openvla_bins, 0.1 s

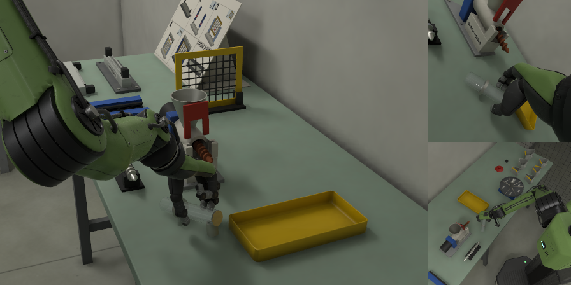R -33 131 1043, 14 93 34, 64 -35 69, 45, tips 15 17 124, 24 76 125, 7 77 125, -10 41 60. Camera 615, 1 -90 -45

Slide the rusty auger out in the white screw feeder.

128 128 128 128 128 128 123 128 128 128 128 128 128 127 128 128 128 128 129
